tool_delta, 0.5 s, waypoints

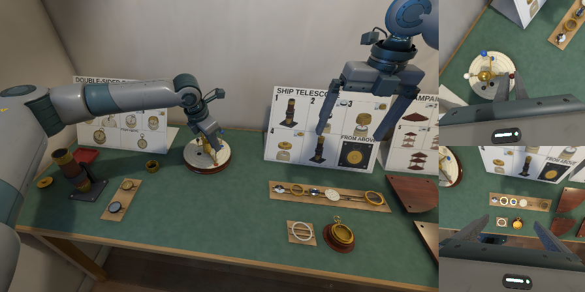R 325 317 401, 0 100 0, 99 0 -17, 128. L -14 494 543, 28 94 20, 58 0 -82, 13. Base. Head 10 42. Camera 622, 0 67 74, 100 0 0

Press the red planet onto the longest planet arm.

R500500500 L492500515500500500487 B500500500 E499500
